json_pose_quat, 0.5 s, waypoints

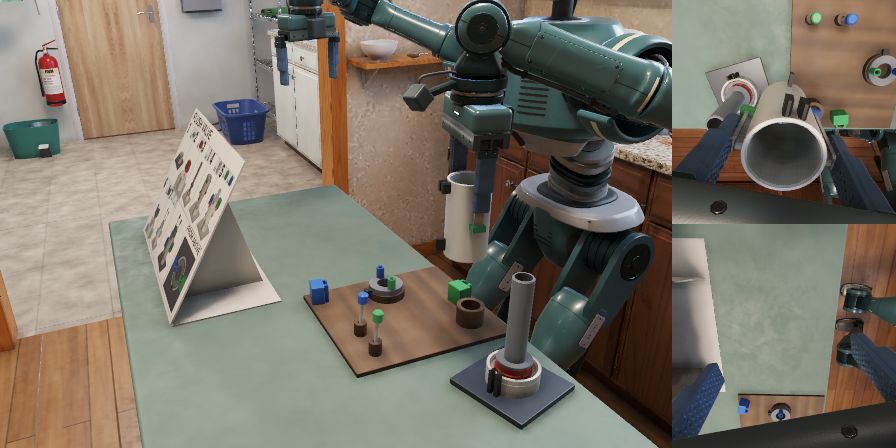R 473 -219 332, 0 1 -100, -97 -24 0, 110. L 457 344 265, 1 -1 -100, -21 -98 1, 74. Base. Camera 887 956 546, -34 -85 -40, -93 38 -3
{"right": {"position": [0.473, -0.219, 0.332], "rotation": [0.003, -0.788, 0.616, 0.002], "gripper": 0.110}, "left": {"position": [0.457, 0.344, 0.265], "rotation": [0.004, 0.994, -0.108, 0.005], "gripper": 0.074}, "base": [0.000, 0.000, 0.000]}

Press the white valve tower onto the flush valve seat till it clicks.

{"right": {"position": [0.473, -0.219, 0.333]}, "left": {"position": [0.429, 0.428, 0.287], "rotation": [0.005, 0.990, 0.142, 0.008], "gripper": 0.064}}
